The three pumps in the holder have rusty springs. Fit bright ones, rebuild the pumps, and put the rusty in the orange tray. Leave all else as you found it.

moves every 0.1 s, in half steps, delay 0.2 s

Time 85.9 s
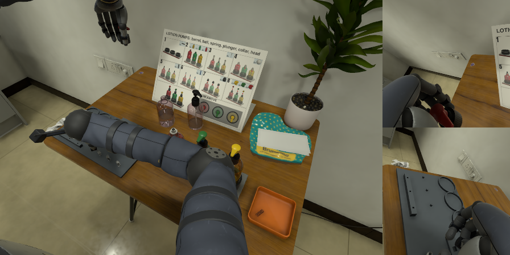C546 R414630358491599505465492593006t518532606i518562607m507544574r490540566l479539560e504590306 L443566408500600500539500408021t516472624i522434626m504438625r487443621l472440609e381525347

hold
hold
R500500500t500498504i499503505m500500503
Rt500489512i498514514m499502517
Rt501472518i502530518m497521540
Rt499464513i503536510m497549545
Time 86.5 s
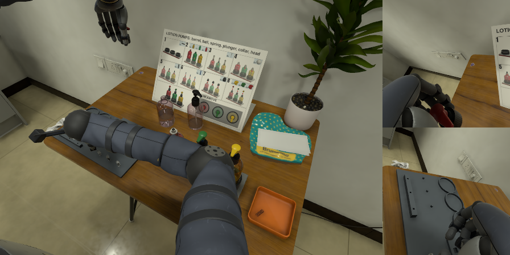C546 R414631358490599505465492593007t517531607i518563609m507544575r490540566l479539560e504589306 L443566408500600500539500408021t516472624i522434626m504438625r487443621l472440609e381525347

Rt499469505i506524503m501558531
Rt497483499i505514498m503539509
Rt498493498m503519500
hold
Rt500502501i501498501m500496501
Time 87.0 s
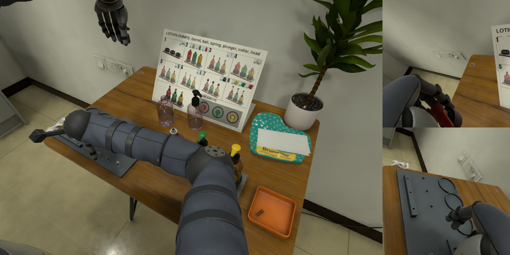C546 R414631358490599505465492593096t516490624i522603625m506600626r490540566l479539560e504589306 L443566408500600500539500408021t516472624i522434626m504438625r487443621l472440609e381525347

Rt500511501i501489501m500487500
R501502497t500517501i500489501
R501506497i500488500m500489500
R502510499t500512500i500489500m500488500
R500514500t500514500i500488500m500488500
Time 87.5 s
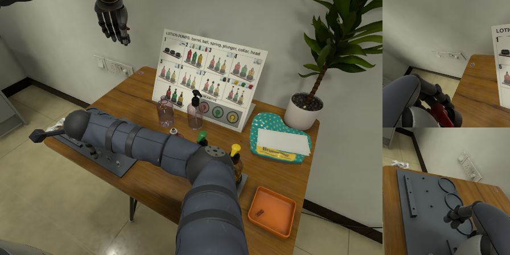C546 R414631358490599505465492593081t515499625i524596626m507594625r490540566l479539560e504589306 L443566408500600500539500408021t516472624i522434626m504438625r487443621l472440609e381525347

R500516500t500515500i500489500m500488500
R500516500t500512500i500489500m500488500
R503518501t500509500i500488500m500488500
R503520501t500509500i500488500m500489500
R500522500t500502500i500494500m500495500
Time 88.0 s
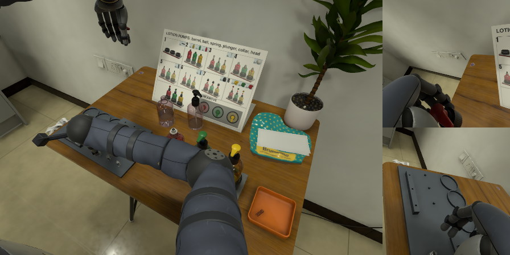C546 R414634358490599505465492593043t515520624i524579626m506576625r490540566l479539560e504591305 L443566408500600500539500408021t516472624i522434626m504438625r487443621l472440609e381525347

R499524498t500503500i500495500m500497500
R499524498t500502499m500498499
R500518500t500501500m500499500
R500510500t500502500i500498500m500498500
R500504500t500500501i500499500m500500501
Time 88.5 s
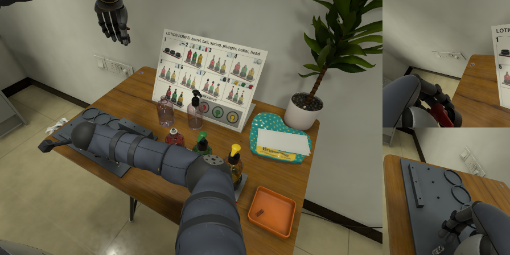C546 R414640358490599505465492593024t515527624i524566626m506566625r490540566l479539560e504594304 L443566408500600500539500408021t516472624i522434626m504438625r487443621l472440609e381525347

Rt500501500
Rm500501500
Rt500506500i500494500m500494500
Rt500505500
Rt500505500i500494500m500494500
Rt500505500i500494500m500494500
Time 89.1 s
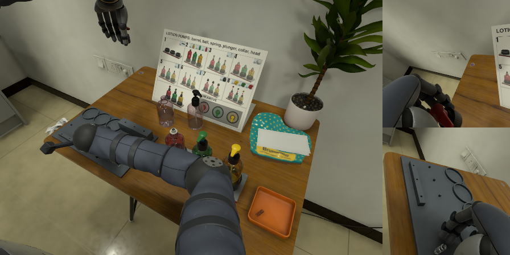C546 R414642358490599505465492593020t515529624i524564626m506564626r490540566l479539560e503595303 L443566408500600500539500408021t516472624i522434626m504438625r487443621l472440609e381525347

Rt500505500i500494500m500494500
Rt500505500i500493500m500494500
Rt500505499m500495499
Ri499497498m500498498
Rt501508497i498496498m499497498r500500497l500500498
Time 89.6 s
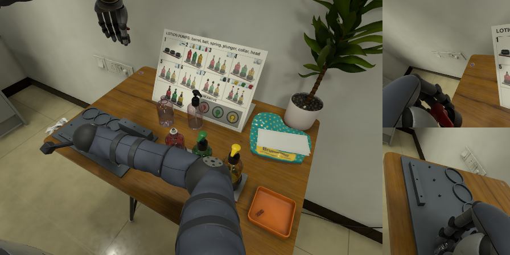C546 R414642358490599505465492593003t515537625i524554626m507554626r490540566l479539560e503595303 L443566408500600500539500408021t516472624i522434626m504438625r487443621l472440609e381525347

Rt501509497i499497498l501500497
Rt501510497i499495499m500496499r500500497
R500500500t501508498i499495498m500497499r500500497l501501497
Rt501506498m500499500r500500497
Rr500500497l500500498
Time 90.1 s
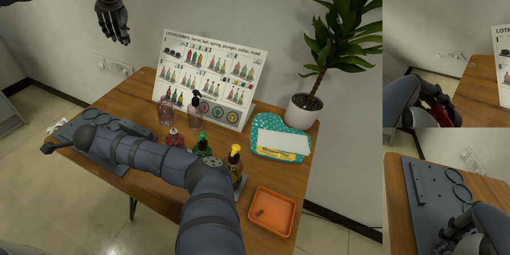C546 R414642358490599505465492593000t515538624i524553626m506551625r490540563l479539557e503595303 L443566408500600500539500408021t516472624i522434626m504438625r487443621l472440609e381525347

Rr500501498l500501498
Ri499496499
hold
Rr500501499 Lt501481494i498519493
R500498500
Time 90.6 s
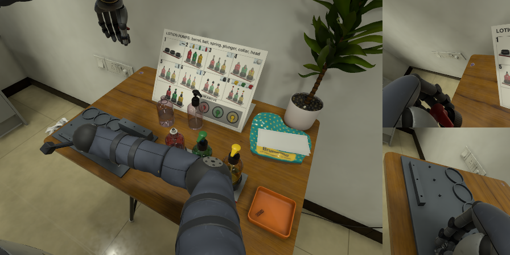C546 R414642358490599505465492593000t515538624i524553626m506551625r490541559l479541553e503595303 L443566408500600500539500408021t516472624i522434626m504438625r487443621l472440609e381525347

R500492500
R500486500
R502476499
R504464501500502500500e506478511 Lt504480494i498518494
R515452501497502499500
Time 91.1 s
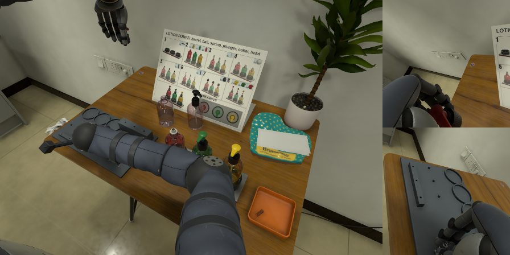C546 R414640358490599505465492593000t515539624i524553626m506551625r490541559l479541553e504594304 L443566408500600500539500408021t514472624i522435625m504438625r487443621l472440609e381525347

R539446501490504497500
R562442501486506497500e549444516
R582442502482510496500i498494498e564422517
R592444502477510496500t501507498i498494497r500501499e569420509
R597444503475510496500t501508498i498493497l500500499e566436499
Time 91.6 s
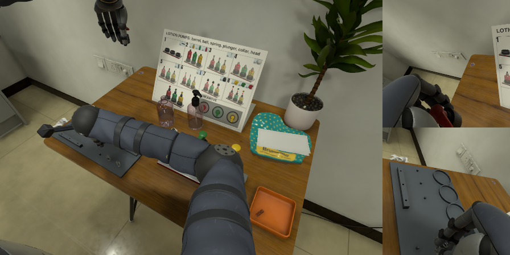C546 R422628358492600500468497595000t515539624i524553626m506551625r490541559l479541553e510585307 L443566408500600500539500408021t515472624i521435626m504438625r487443621l472440609e381525347

R596444501477510496500r500501498e561448493
R596444501477512496500l500501498
R597446503477512496500
R597446503476510494500r499501499
R597448503475510494500
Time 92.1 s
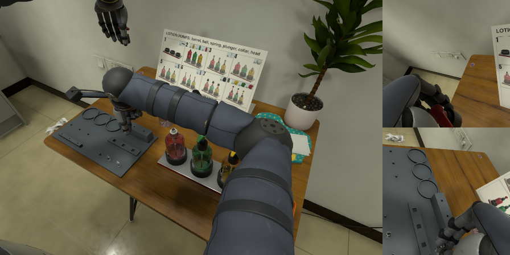C546 R447613358494598481478517596000t514539624i524553626m506551625r490542557l478541552e527569306 L443566408500600500539500408021t515472624i521435626m504438625r487443621l472440609e381525347

R597454503473512495500i499495498m500497498
R594470502470514494500
R588494502468516493500t501506498
R573512503468516493500t501507498
R553518504475512494500
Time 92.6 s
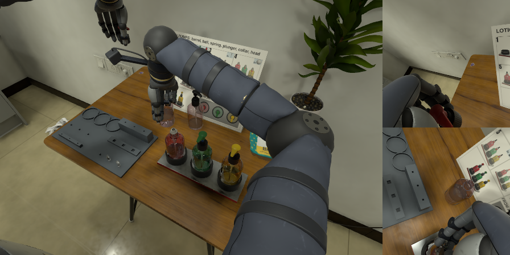C546 R473601357495591459489540591000t515540624i524553626m506551625r490543556l478542551e537562302 L443566408500600500539500408021t515472624i521435626m504438625r487443621l472440609e381525347

R529514502483506495500
R511508500
hold
hold
hold
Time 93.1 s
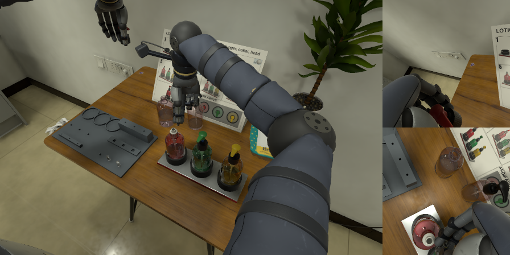C546 R485603357494582442499558582000t515540624i524553626m506550624r490543556l478542551e537562302 L443566408500600500539500408021t515472624i521435626m504438625r487443621l472440609e381525347

R498502501
R494504500
R487508498
R482510498
R484508497
R489506500
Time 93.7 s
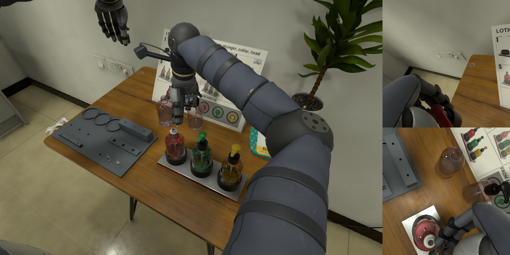C546 R484604357494582443499557582000t515540624i524553626m506550624r490543556l478542551e536562303 L443566408500600500539500408021t515472624i521435626m504438625r487443621l472440609e381525347

R496506499e500496500
R500508500
R500506500
R500506500
R499504503
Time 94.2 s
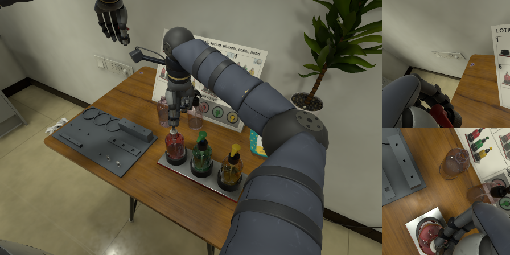C546 R481606357494582443499557582000t515540624i524553626m506550624r490543556l478542551e535563303 L443566408500600500539500408021t515472624i521435626m504438625r487443621l472440609e381525347

R501502504503502501500
R501500502515502501500
R501496496530500500500
R501494491539500501500
R502496487541500502500
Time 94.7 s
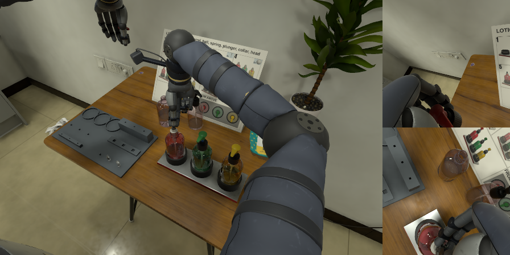C546 R481607358494584446500554584000t515540624i524553626m506550624r490543556l478542551e537563302 L443566408500600500539500408021t515472624i521435626m504438625r487443621l472440609e381525347

R501498485543500501500
R499498485543500501500
R499500485539500501500
R501502485536500500500
R502504487530500500500
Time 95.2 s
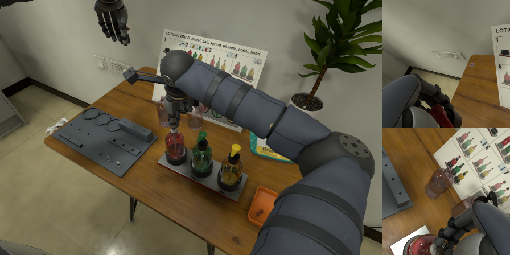C546 R481607356493598482499518598000t515540624i524553626m506550624r490543556l478542551e550566293 L443566408500600500539500408021t515472624i521435626m504438625r487443621l472440609e381525347

R501502491522500501500e518508480
R499500496e511502490
R499500498503500501500e503498497
hold
hold
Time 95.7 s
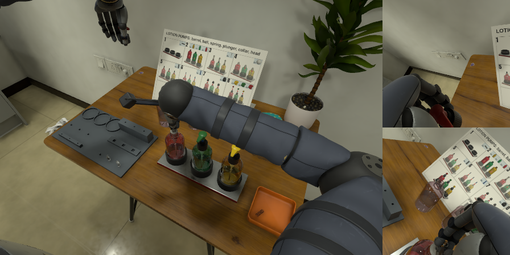C546 R481607354493600505499495600000t515540624i524553626m506550624r490543556l478542551e555569287 L443566408500600500539500408021t515472624i521435626m504438625r487443621l472440609e381525347

R500500500
hold
Rt501503498i499499499m500502500r500499502l500499501
Rt501495500i500506500m500509501r501496504l501498503
Rt500490501i500510500m500513501r500498508l501498507
Rt500489501i500510500m500512501r500499507l500499504
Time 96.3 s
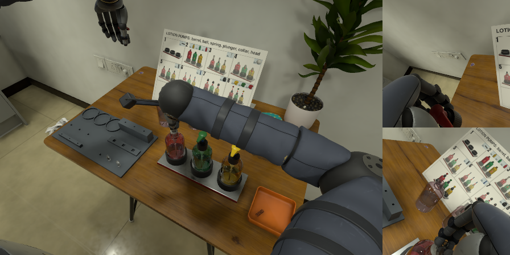C546 R481607354493600505499495600000t515540624i524554626m506552624r490542557l478541552e555569287 L443566408500600500539500408021t515472624i521435626m504438625r487443621l472440609e381525347

Rt500493500i499507500
Ri499502500r500500502l500500502
Rr500500502
Rt500496500i500503500m500503500r500500501
R500492500t500490500i500510500m500510500l501500501
R499484498t500496500i500504500m500504500 Lt504480495i499518494
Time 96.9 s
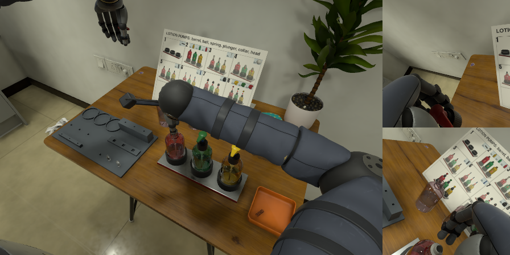C546 R481607354493600505499495600021t515529624i523564625m506565625r490540566l478539558e555569287 L443566408500600500539500408021t515472624i521435626m504438625r487443621l472440609e381525347

R494478496505506502500t500491500i500509500m500509500
R488478491509514507500t500485500i500515500m500514500
R479488482516528515500t500481500i500519500m500518500
R470504475525538521500
R462516471530546523500
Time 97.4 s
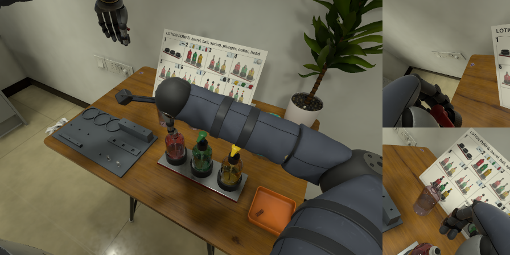C546 R480603354491599509504492600046t515517624i523577626m506578626r490540566l479539559e555568288 L443566408500600500539500408021t515473625i521435626m504438625r487443621l472440609e381525347

R459520470531550527500t500498500 L501500497
R457520469531550527500e442568523 L505504492500502500500
R457520469531550527500e429566526 L512508481500504500500
R460520472529546526500e423562524 L523516464500506500500
R463518475525542523500e421572512 L530520453500508500500
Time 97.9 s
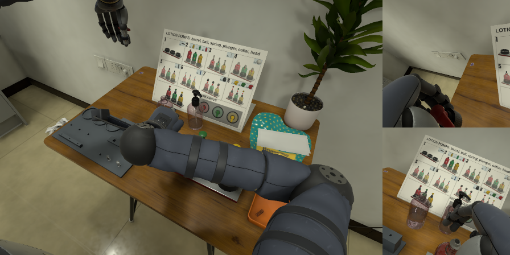C546 R470606348480589540547473584072t515503624i523590626m506590625r490540566l479539559e546583291 L443567407500600500539500408021t516473625i521435626m504438625r487443621l472440609e381525347

R463514480522534520500e412618475 L532520452500510500500
R473512484517526513500e406650430 L526516461500508500500
R486512486512522509500e424616432 L521514469500506500500
R490510489512520509500e443566455 L519512472500506500500t502480494m500502500
R486508492512518509500e451546465 L519512472500506500500
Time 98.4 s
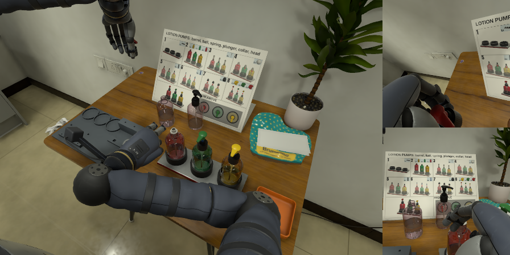C546 R460609343482573565577470556072t515503624i523590626m506590625r490540566l479539559e524610287 L450571396500600500532500405021t516473625i521435626m504438625r487443621l472440609e381526347

R484510491512518509500e450542463 L519512472499506498500
R489516487518526515500e446544456 L527518456497508499500
R496528484527540520500e439548444 L541528436498512501500e520498501
R520540491530548525500e453542441 L550534422500516500500e530498502
R547548500531550527500e471536438 L555534418500516500500e535500502
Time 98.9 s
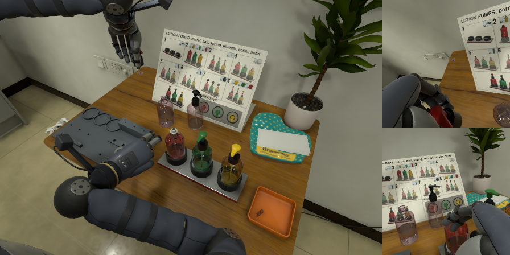C546 R457612340489564576589473536072t515503624i523590626m506590625r490540566l479539559e509624276 L456575388500600500527500404021t515472625i521435626m504438626r487443621l472440609e383526348

R564550506531548527500e480532439 L554536421500516500500e540504505
R569550507530546525500 L552538426500514500500e546508504
R555540505524538519500 L548540433500512500500e548510504
R536526504516526513500 L543546444498508501500e550514503
R518514502507512508500 L539548456
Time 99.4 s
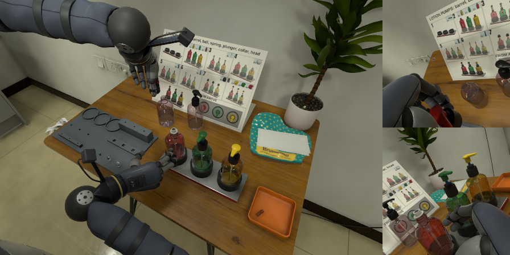C546 R470623340514540591599492488072t515503624i523590626m506590625r490540566l479539559e501633261 L469585367500600500513500401021t515472625i521435626m504438626r487443621l472440609e392526348

L534546464
L525536476
L516524486
L508512493
hold
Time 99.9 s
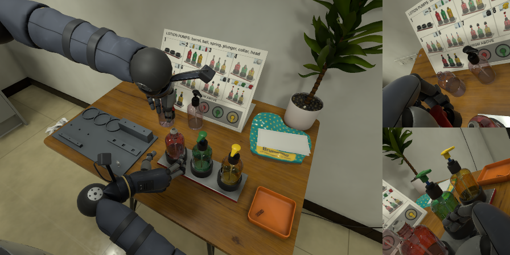C546 R476627341523534591597500476072t515503624i523590626m506590625r490540566l479539559e500634259 L479596355499600500509500400021t515472625i521435626m504438626r487443621l472440609e405531349

hold
R501500504
R503500509500502500500
R507502519e505490519
R510504528500504500500e514484533
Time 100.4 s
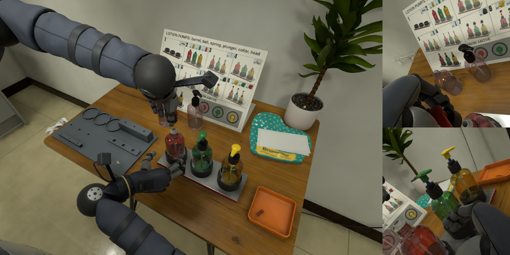C546 R476627341523534591597500476072t515503624i523590626m506590625r490540566l479539559e500634259 L480598355500600500509500400021t515472625i521435626m504438626r487443621l472440609e406532349

R512506534500506500500e513480542
R511506536500508500500e507480542
R510504535500508500500e500484534
R509504531500508500500e495486527
R508504523e497488520
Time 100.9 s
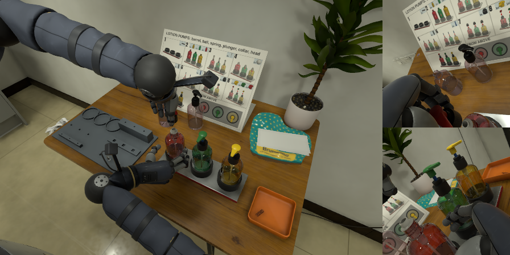C546 R478628349527534590596500471072t515503624i523590626m506590625r490540566l479539559e502630268 L480598355500600500509500400021t515472625i521435626m504438626r487443621l472440609e406532349

R505502513498502501500e498492511
Re498498505
hold
hold
Rt500505500i500497500m500496500
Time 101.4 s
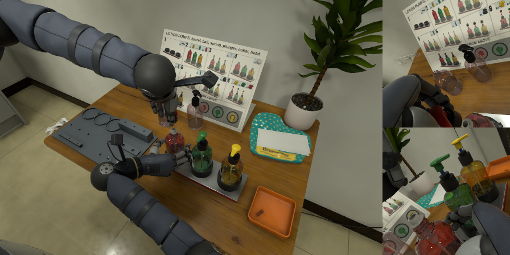C546 R480629354531535589595500467072t515503624i523590626m506590625r490540566l479539559e502628272 L480598355500600500509500400021t515472625i521435626m504438626r487443621l472440609e406532349

Rt500513500i500489500m500488500
R500500500t500513500i500489500m500488500
Rt500512500i500489500m500488500
Rt500505500i500499500m500497499
Rt501518498i499493499m500492498r500500498l500500499
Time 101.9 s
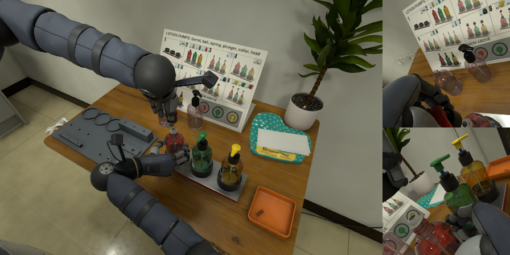C546 R480629354530535589595500468056t515511624i524582626m506582626r490540566l479539559e502628272 L480598355500600500509500400021t515472625i521435626m504438626r487443621l472440609e406532349

Rt502532494i499487498m500486496r500500497l500500497
Rt503535492i499484498m500483496
Rt503536491i499482497m500481495r500500497l501500498
Rr500500497l501501498
Rl501501498 Lt501480494i500517495m501503499
